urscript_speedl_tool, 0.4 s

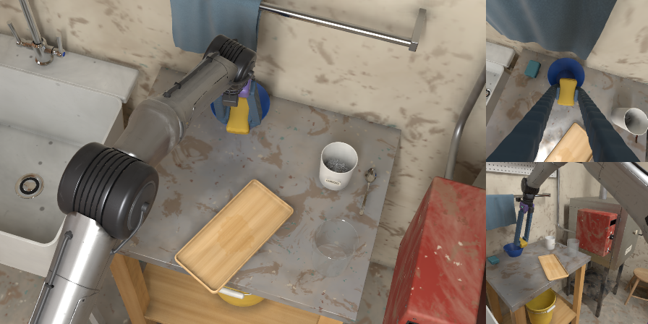R 12 1496 1001, 6 94 33, 99 -1 -13, 47. Camera 1634, 1 87 50, 100 -1 0

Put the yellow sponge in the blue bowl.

speedl(in_tool([0.088, -0.032, 0.070, -0.12, 0.15, 0.37]), a=5)
rq_move(194)
